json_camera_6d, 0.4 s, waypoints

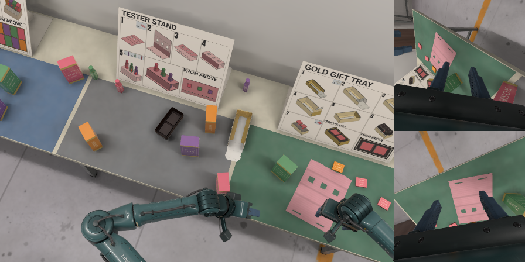R 417 275 1263, 0 35 94, -89 -43 16, 77. L 166 255 1282, 65 27 71, -74 3 67, 39. Base. Camera 1445, 0 -35 -94
{"right": {"position": [0.417, 0.275, 1.263], "rotation": [-0.462, 0.830, -0.313, -0.887, -0.432, 0.162], "gripper": 0.077}, "left": {"position": [0.166, 0.255, 1.282], "rotation": [-0.157, 0.963, -0.219, -0.743, 0.031, 0.669], "gripper": 0.039}, "base": [0.000, 0.000, 0.000]}

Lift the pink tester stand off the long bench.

{"right": {"position": [0.424, 0.247, 1.342], "rotation": [-0.479, 0.822, -0.309, -0.878, -0.448, 0.167], "gripper": 0.077}, "left": {"position": [0.223, 0.320, 1.347], "rotation": [0.045, 0.967, -0.249, -0.396, 0.246, 0.884], "gripper": 0.039}, "base": [0.000, 0.000, 0.000]}
